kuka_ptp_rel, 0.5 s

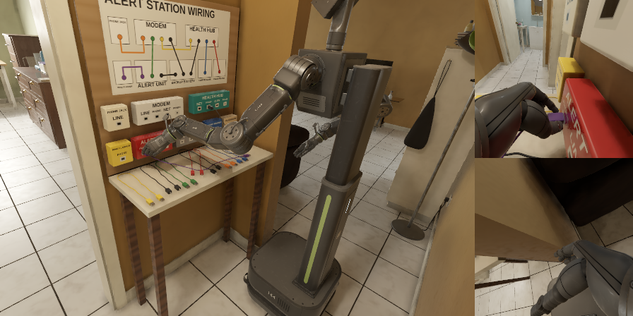R joints -50 42 0 108 97 -33 26, 209 -223 818, -3 94 -33, 70 -21 -68, 81, tips 13 -10 103, 18 89 104, 3 89 105, -11 90 102, -24 88 86. L joints 14 41 -11 78 -7 -66 133, 554 539 914, 69 12 -72, 24 -97 7, 6, tips 9 -28 104, 13 -55 106, 6 -38 53, -8 -36 47, -18 -35 43. Torso joints 831. Base. Camera -368 1014 1386, 58 -68 -44, -74 -67 7

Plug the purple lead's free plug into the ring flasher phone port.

L: PTP_REL {A1 -5.42, A2 2.74, A3 3.15, A4 8.77, A5 2.16, A6 -4.33, A7 -0.25}
L: GRIP(17.2)
L: SET_thumb({thumb_x 2.0, thumb_y 7.7, thumb_z 0.0})
L: SET_index({index_x -0.5, index_y -5.5, index_z -1.0})
L: SET_middle({middle_x 0.0, middle_y 1.4, middle_z 7.4})
L: SET_ring({ring_x 0.2, ring_y 1.2, ring_z 3.5})
L: SET_little({little_x 0.5, little_y 2.6, little_z 5.7})
